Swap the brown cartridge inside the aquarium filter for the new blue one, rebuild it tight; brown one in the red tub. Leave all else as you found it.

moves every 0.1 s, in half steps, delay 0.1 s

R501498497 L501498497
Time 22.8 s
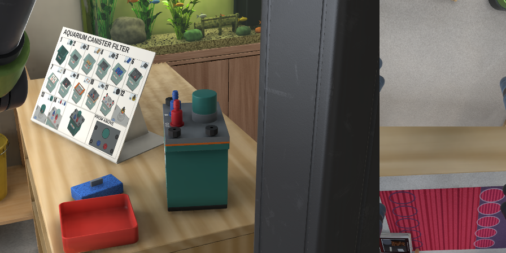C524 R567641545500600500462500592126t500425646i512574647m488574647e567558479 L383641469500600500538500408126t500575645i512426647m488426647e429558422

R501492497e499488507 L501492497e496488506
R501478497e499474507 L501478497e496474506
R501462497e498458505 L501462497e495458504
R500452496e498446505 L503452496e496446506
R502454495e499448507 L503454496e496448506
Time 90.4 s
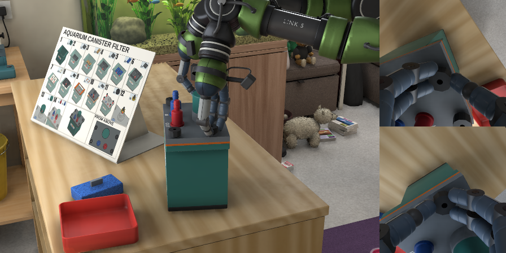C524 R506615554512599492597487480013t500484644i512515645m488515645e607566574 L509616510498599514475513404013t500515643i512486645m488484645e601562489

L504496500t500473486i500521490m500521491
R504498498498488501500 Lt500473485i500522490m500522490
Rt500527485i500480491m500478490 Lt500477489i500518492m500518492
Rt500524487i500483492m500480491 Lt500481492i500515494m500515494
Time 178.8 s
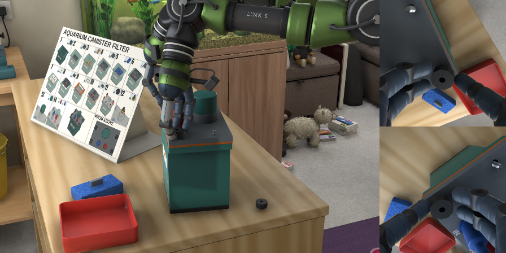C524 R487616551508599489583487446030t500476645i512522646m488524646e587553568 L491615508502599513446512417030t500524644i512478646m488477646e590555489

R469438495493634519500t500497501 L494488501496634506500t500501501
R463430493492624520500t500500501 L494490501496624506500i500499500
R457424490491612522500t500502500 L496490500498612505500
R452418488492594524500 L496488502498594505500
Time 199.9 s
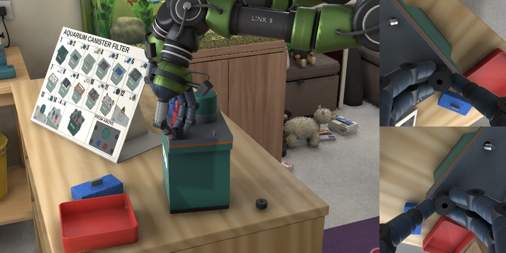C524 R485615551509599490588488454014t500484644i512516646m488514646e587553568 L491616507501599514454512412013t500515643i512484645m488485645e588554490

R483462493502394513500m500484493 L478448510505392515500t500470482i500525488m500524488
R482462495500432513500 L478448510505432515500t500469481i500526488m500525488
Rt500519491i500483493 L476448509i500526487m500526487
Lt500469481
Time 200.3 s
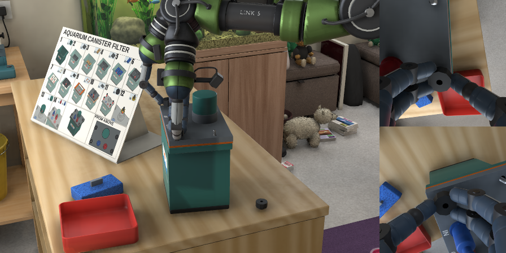C524 R485615551511599495599489499014t500485644i512516646m488515646e588554570 L492616507494599511498511401013t500515643i512485645m488485645e584550492

R485462496t500517492i500483493m500484493
Lt500471483i500524488m500524488
R485464496 Lt500476487i500520491m500519491
Lt500479490i500518493m500517493
hold
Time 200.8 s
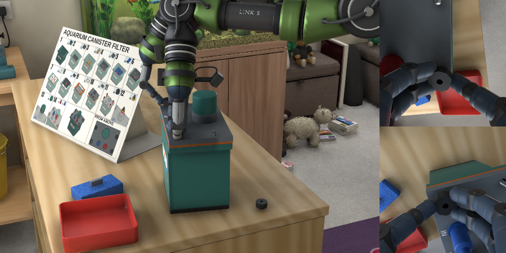C524 R485615551511599495599489500014t500485644i512516646m488515646e588554571 L492616507494599512499512401013t500515643i512484645m488485645e584550492

hold
R486462498498502510500t500514494i500487495m500487495 L474450510504502513500t500482492i500515494m500514494
R486462498497506508500t500505498i500495498m500495498 L474452510502506514500t500493497i500506498m500505498
R486462498497520508500t500499500i500501500m500501500 L476454509502518513500t500501500i500499500m500499500
R486464498497538508500t500498500i500502500m500502500 L479458508502536513500t500502500i500498500m500498500
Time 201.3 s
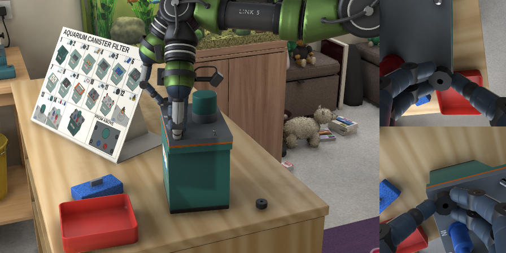C524 R485615551511599495599489499015t500484644i512517646m488516647e588554571 L491616507494599512498511401015t500516644i512484646m488485645e584550492

R488464499495570509500t500497500i500502500m500502500 L481464507501568511500t500502500i500497500m500497500
R488464499495600509500t500496500i500503499m500502499 L485470505502600508500t500503500i500496500m500496500
R488460497494622512500t500493501i500506500m500507499 L487476504499622507500t500505500i500494500m500493500
R483456497495632513500t500492501i500506500 L490480503499632507500t500507501m500494501
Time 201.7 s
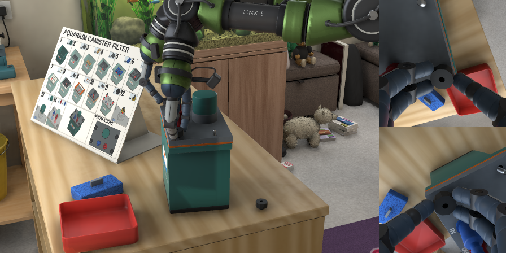C524 R485615551510599491594488470021t500481644i512520646m488519647e587553569 L491615507498599513469512406021t500520644i512481646m488482645e586552491

R478448495494636516500t500492501m500505500 L492486502499634507500i500496501m500495501
R471436494493634517500t500497500i500502500 L495488503498632505500t500503501
R463428493492624520500 L495490503498624505500
R457420490491612522500t500501500 L496490502498612505500
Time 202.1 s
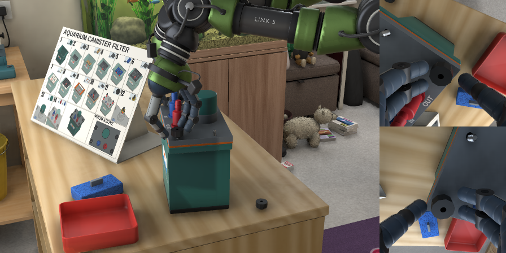C524 R487616551501599487542487410035t500473645i512525646m488525646e582548565 L490615508508599510410512458034t500527645i512475647m488476646e592557487

R454414487492594524500 L494488501499594507500m500499500
R452414488492564526500 L495486503499562507500
L494484501501534506500
L496484502
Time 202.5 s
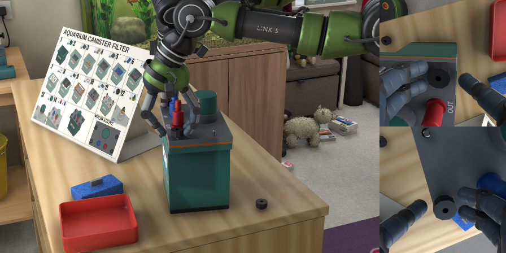C524 R487616551495599489495489401034t500474645i512524646m488525646e577542563 L490615508511599504401511505034t500526645i512475647m488475646e592558485

hold
R451414486
hold
hold
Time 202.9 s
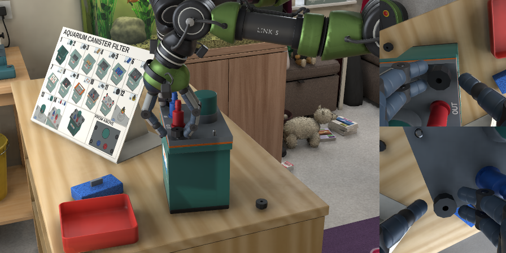C524 R486615551494599489492489401034t500474645i512525646m488525646e577542563 L490616508512599504401511508034t500526645i512475647m488475646e592558485

Rt500505500i500495500m500495500 L495480503501498506500t500495500i500505500m500505500
R455420489494498525500t500503500i500499500m500499500 L495480503501496506500t500490500m500510500
R456422488494494525500t500511497i500492498m500492498 L495480503501492506500i500505500m500506500
R457422490493486523500t500502500i500498500m500498500 L495480503501488506500t500496500i500506500m500505500
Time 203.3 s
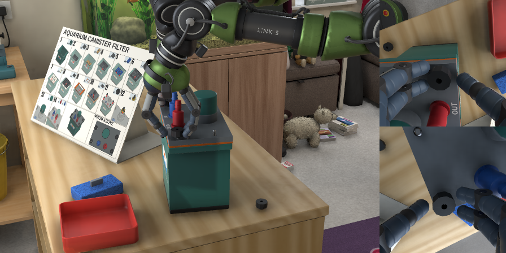C524 R486615551494599489493489401028t500477645i512523646m488522646e577542563 L491616508512599504401511507023t500520645i512479647m488481647e592558485

R459426489493474523500t500503501i500497501m500496501 L494480501501476506500t500497500i500506500m500503500
R460430490495460522500t500496501i500498501m500498501 L496480500503460505500t500492497i500507498m500507498
R467440491498430519500i500497501m500496501 L496482500503430505500t500483492i500514494m500514494
R472448493500402518500t500503499i500498499m500498499 L496480500503402505500t500481491i500515493m500515494
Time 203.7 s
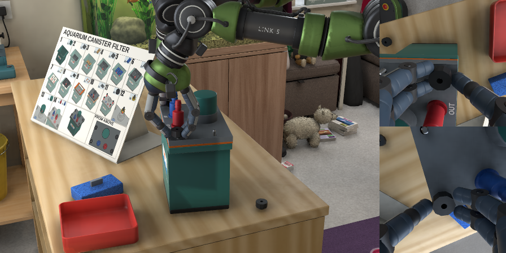C524 R486615551496599488508488401022t500479645i512519646m488518647e579545564 L491615507511599506401511492017t500517645i512482647m488483646e593558485

R475454494501382515500t500522491i500486494m500485494 L494478501503382505500t500484493i500512495m500512495
R479458497502372513500t500502501i500497500m500498500 L492474502503372507500t500482493i500514495m500514495
R482462495502370513500t500506498i500492498m500494499 L491468504504368509500t500479490i500517493m500517493
R485466496501368511500t500521489i500479491m500482492 L489464505505368511500t500476488i500519492m500519492
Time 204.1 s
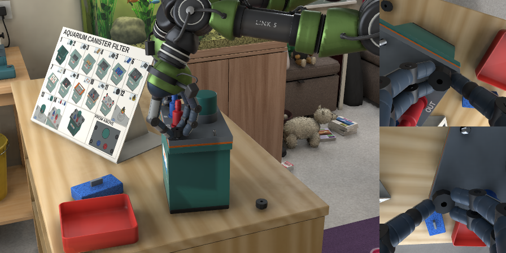C524 R485615551503599487557488419016t500483644i512517646m488514645e584550566 L491616507507599511419512443014t500515644i512483646m488485646e591557488

R485468496501368511500t500535478i500468483m500471485 L484456508506368513500t500475487i500520492m500520492
R485468496501376511500t500531482i500471485m500477488 L479452508507374514500i500519492m500519492
R486468498502410513500t500528484m500478489 L478450509505408515500t500476488
R487468502499448512500t500526486i500470485m500485493
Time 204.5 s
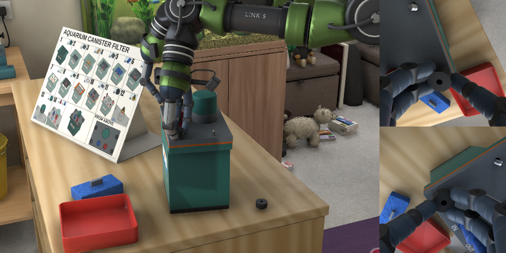C524 R485614550511599493598488485007t500487642i512519647m488505642e587553570 L491616507497599513485512402013t500515644i512484646m488485646e585550491

Rt500519490i500471487m500488494
Rt500517492i500474489m500490495 L474450510
Rt500515493i500475490m500492496 L474452510504498513500t500478490i500518493m500518493
Rt500513495i500477491m500494497 Lt500484493i500513495m500514495
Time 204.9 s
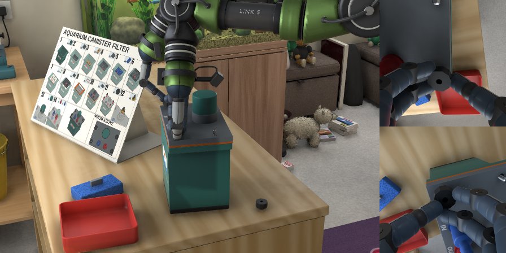C524 R485613550511599494599489500003t500491640i512519647m488503642e587553570 L492615506494599512499512401013t500515644i512484646m488485646e584549492

Rt500511496i500478492m500495498
Rt500509497i500480493m500497499
R484466499498500510500t500508497
hold
R484468499t500509496i500479492m500496498
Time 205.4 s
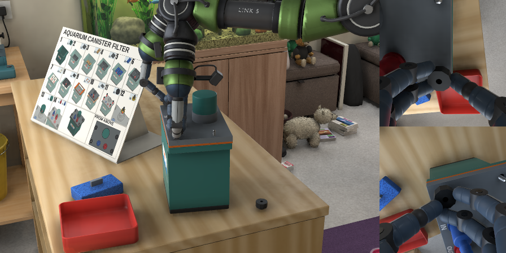C524 R485613550511599494599489500003t500491641i512520648m488503643e587554571 L491615507494599512500512401014t500515644i512483646m488484646e583549492

hold
R486466498498500510500
hold
hold
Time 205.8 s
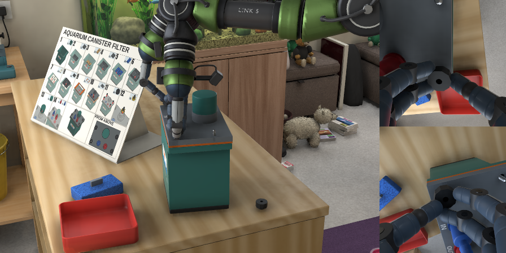C524 R485613550510599494599490501003t500491641i512520648m488503643e588554571 L491615507494599512499512401014t500515644i512483646m488484646e583549492

hold
R487472502499504507500t500507497i500483494 L477456507502502514500t500488496i500510497m500511496
R490476503501508506500t500502499i500494498m500499499 L477456507502506514500t500496499i500504499m500504499
R490478503501520506500t500499500i500501500m500501500 L478458506502518514500t500501500i500499500m500499500
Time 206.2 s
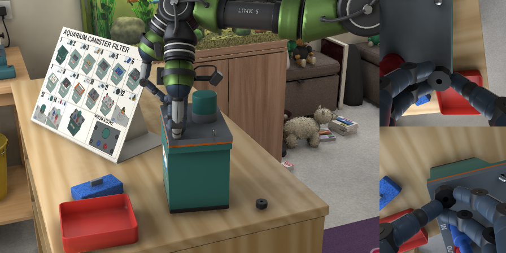C524 R485613550511599494599489499003t500491641i512520648m488503643e587553571 L491615507494599511499511401015t500516644i512483646m488484646e583549492

R490478503499538507500t500498500i500502500m500502500 L480462505502536513500t500502500i500498500m500498500
R491476504497570508500t500496501i500503500m500504501 L483468506501568511500t500503500i500497500m500497500
R491474504495600509500t500494501i500504500m500505501 L486474507500598509500t500504500i500496500m500496500
R490472503495622509500t500485504i500506499m500520503 L489480505499622507500t500507500i500494500m500492500
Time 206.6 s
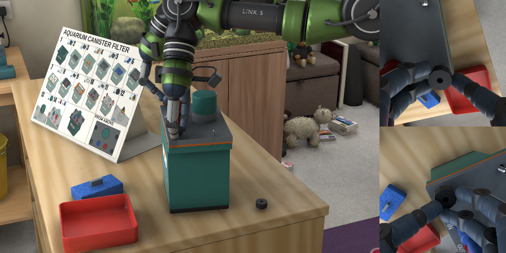C524 R485614550509599491595489470007t500490640i512524648m488505642e587553569 L491615507498599513469512406021t500519644i512480647m488481646e587552491

R489468501494634510500t500480506i500502499m500524504 L491484504498632505500t500506501m500494500
R484460499493638512500t500476507m500526504 L494488501497634504500t500505501i500497500
R477454498492636515500t500475507m500511502 L495492503497632504500
R469448495493622517500t500478505m500501500 L495494503497618504500
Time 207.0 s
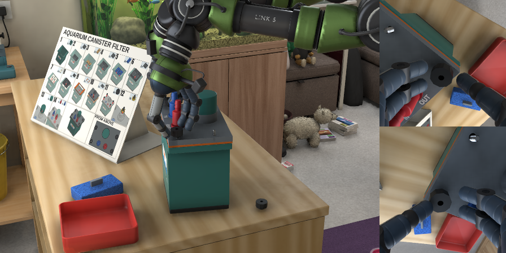C524 R487615551503599486552487415042t500469646i512526647m488530646e584549566 L491614508507599511414512450033t500525645i512475647m488475646e591556487

R454430487493606523500t500500501i500499500m500495500 L496496502498602505500t500501500
R441418479495594527500t500509499 L496500497497588504500
R451416481496572524500t500512499 L498498496499566503500
R463422487495544522500 L501494497500542504500
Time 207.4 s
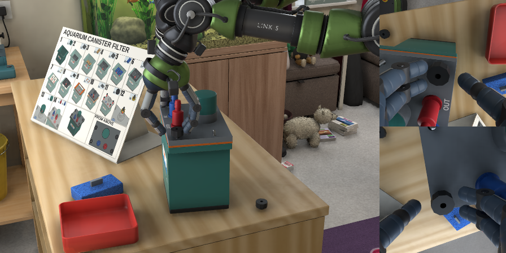C524 R486616551495599488501488401036t500471646i512523647m488525646e578543563 L490615508511599505401511499033t500526645i512475647m488475646e592558485

Ri500502500
hold
Ri500504500 L495478504
Ri500505500
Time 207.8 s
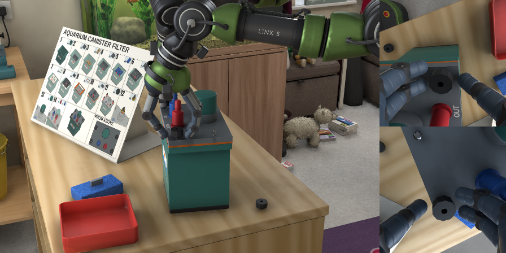C524 R487616551495599489493489401033t500474646i512523646m488525646e577542563 L491616507512599504401511508034t500526645i512475647m488475646e593558484

R450416484t500506499i500497500m500496500 Lt500495500i500505500m500505500
R451418486m500490500 L495480503502498504500t500490500m500510500
R452418488494498525500t500506500m500494501 L495482504502496504500t500495500i500505500m500505500
R455420490494494525500t500504500i500496500m500495500 L496482506502492504500t500495500i500505500m500505500
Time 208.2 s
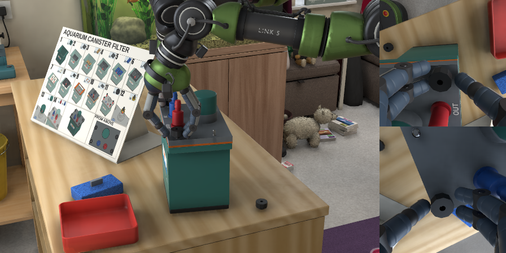C524 R486615551494599489493489401024t500479645i512520646m488518647e577541563 L491615507512599504401512507021t500519645i512479647m488482647e593558485

R455420490494486525500t500499500i500496500m500497500 L496482506501486506500t500499500i500505500m500503500
R457424490494474525500i500496500 L495482504501474506500i500501500m500501500
R460428490495456522500t500505499m500496499 L495482503501458506500t500482492i500512495m500513495
R465438492498428519500t500521492i500488495m500486494 L496480500503428505500t500469483i500522489m500523489
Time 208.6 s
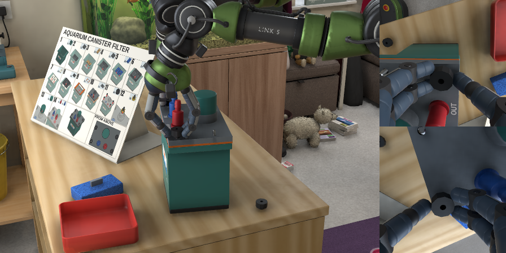C524 R486615551496599488505488401020t500479645i512516646m488516647e578543563 L491616508511599505401512495017t500518645i512483646m488484646e593558485

R471446494499400516500t500533482i500478489m500476488 L496478500503400505500t500468481i500524488m500524488
R474452492501380515500t500532482i500477489m500475488 L496476502503380507500t500471484i500522490m500522490
R479454493501372515500t500531482i500477489m500474487 L495474503503372507500t500472485
R480456492500368513500t500529484m500475488 L493468503504368509500t500471484i500523490m500523490
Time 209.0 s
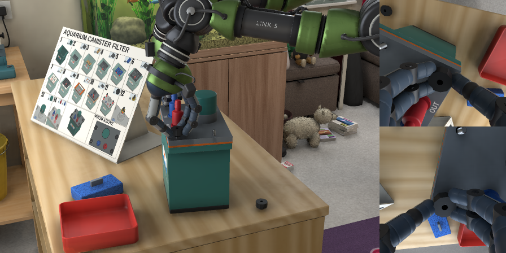C524 R486615551504599487558487420013t500484644i512514645m488514645e584550566 L491616507507599511420512441013t500516644i512484645m488486645e591557488

R482460491500368513500 L491462504505368511500
R482460491500368513500i500478490 L486454507504368513500
R482460491500376513500 L482450509505376515500
R482460491500412513500t500528485m500476489 L479448508505410515500
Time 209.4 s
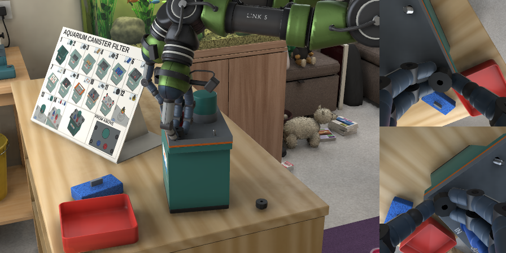C524 R486615551511599492595487470013t500484644i512515645m488514645e587553569 L491616507499599513470512405013t500516644i512485645m488486645e588553490

Lt500472485i500521491m500522490
R484460494497482512500t500525488i500480491m500478490
hold
R484460494t500520491i500484493m500482492 Lt500473486m500522490
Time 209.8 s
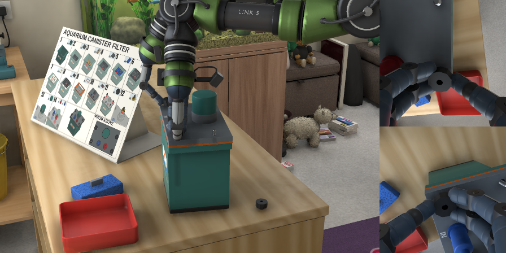C524 R485615551512599496599488499013t500484644i512515645m488514646e588554571 L492616507494599511499511401013t500515644i512484645m488486646e584550492

Rt500518493i500486495m500484494 L481454507
Rm500484493
hold
hold
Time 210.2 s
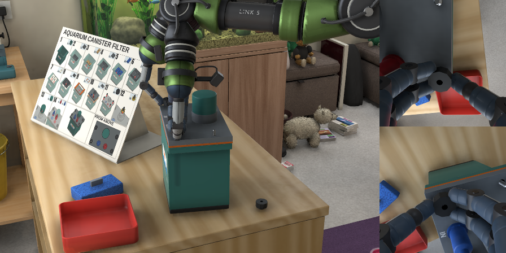C524 R485615551512599495599488499014t500484644i512515646m488514646e588554571 L492616507494599512500512401013t500515644i512484645m488485646e584550492

hold
Rt500510496i500492497m500491497 L480452510t500485494i500512496m500512495
Rt500501500i500499500m500499500 L478450510t500499500i500501500m500501500
R484460494496502511500t500499500i500501500m500501500 L478450510504504513500t500501500i500499500m500499500
R482460495496506511500t500498500i500503500m500503500 L478452510504506513500t500502500i500498500m500498500
R482460495497518512500t500497500i500504500m500504500 L479456508503518512500t500502500i500497500m500497500
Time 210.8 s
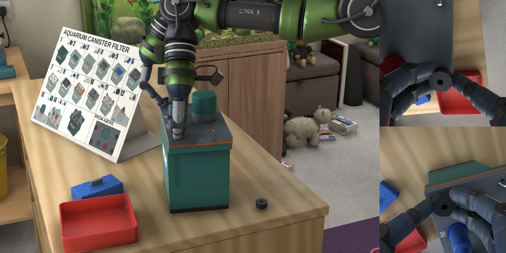C524 R485615551512599495599488499017t500481645i512516646m488515646e587554571 L492615507494599512499512401018t500518645i512483646m488484646e584550492

R483460497497534512500t500494500i500507500m500509500 L479460508502536513500t500505500i500494500m500492500
R483460497496568511500t500493500i500508500m500509500 L482466504501568511500t500507500i500494500m500491500
R484460499496598511500i500506500m500506500 L485472505500600509500t500507500m500493500
R483458497494622512500t500498500 L488476503499622507500t500504501m500497501
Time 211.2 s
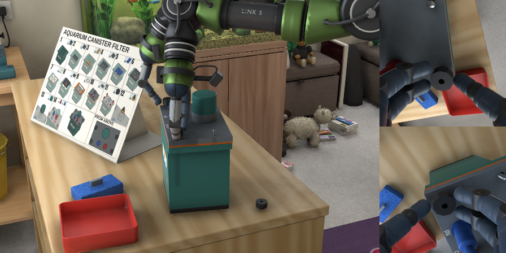C524 R486615551511599492596487477031t500475645i512523646m488524646e587553569 L492615507497599513477512403030t500524645i512477646m488476646e587553491

R479450497494632514500t500499501i500501501 L488480503499632507500t500501501
R472444493493636517500 L492484502498634505500
R467434491493634519500 L494488501498632505500i500499500
R463428491493622521500 L495490503498620505500
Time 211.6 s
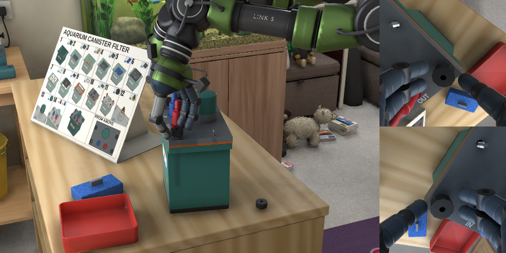C524 R486616551504599486558487419034t500474645i512526647m488525646e584549566 L491614508507599511419512442034t500526645i512476646m488475647e591557488

R459420489493606523500 L496492502498606505500
R454414487492592524500 L496490500498592505500
R452414488492566524500 L496488502501566506500
R452414488 L496486502
